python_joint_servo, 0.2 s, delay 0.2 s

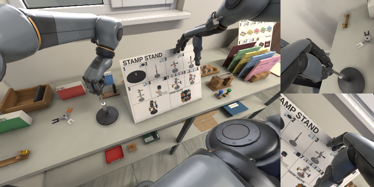R joints 47 147 -58 115 -39 44 162, 421 -436 267, 0 0 -100, 100 0 0, 96, tips 17 -13 122, 29 106 124, 6 107 125, -18 107 121. L joints 123 8 -122 47 -39 113 -16, 501 -64 181, 0 0 -100, 51 -86 0, 0, tips 18 -42 123, 24 -56 124, 6 -52 124, -13 -41 60. Torso joints 504. Base. Camera 120 -41 510, 61 -34 -72, -49 -87 0
right.servo_j([0.821, 2.560, -1.008, 2.012, -0.689, 0.769, 2.823])
right.gripper.move(0.096)
right.move_thumb(0.017, -0.013, 0.122)
right.move_index(0.029, 0.106, 0.124)
right.move_middle(0.006, 0.107, 0.125)
right.move_ring(-0.018, 0.107, 0.121)
left.servo_j([2.143, 0.139, -2.136, 0.821, -0.685, 1.964, -0.278])
left.gripper.move(0.000)
left.move_thumb(0.018, -0.042, 0.123)
left.move_index(0.024, -0.056, 0.124)
left.move_middle(0.006, -0.052, 0.124)
left.move_ring(-0.013, -0.041, 0.060)
torso.move(0.504)
base.move(0.000, 0.000, 0.000)

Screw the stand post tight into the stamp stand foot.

right.servo_j([0.821, 2.560, -1.007, 2.014, -0.690, 0.767, 2.825])
left.servo_j([2.250, 0.183, -2.110, 1.016, -0.852, 1.819, -0.586])
left.move_thumb(0.018, -0.049, 0.120)
left.move_index(0.024, -0.052, 0.123)
left.move_middle(0.006, -0.049, 0.122)
left.move_ring(-0.013, -0.042, 0.057)
